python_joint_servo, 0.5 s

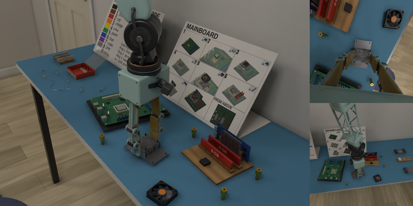R joints 45 52 114 0 14 35, 520 -494 39, 0 0 -100, -99 -17 0, 67. Torso joints 232. Camera 75 -1125 632, 52 68 -51, 79 -61 0
arm.servo_j([0.790, 0.910, 1.990, 0.003, 0.244, 0.610])
arm.gripper.move(0.067)
torso.move(0.232)

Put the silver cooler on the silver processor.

arm.servo_j([0.790, 0.884, 1.994, 0.002, 0.265, 0.609])
arm.gripper.move(0.057)
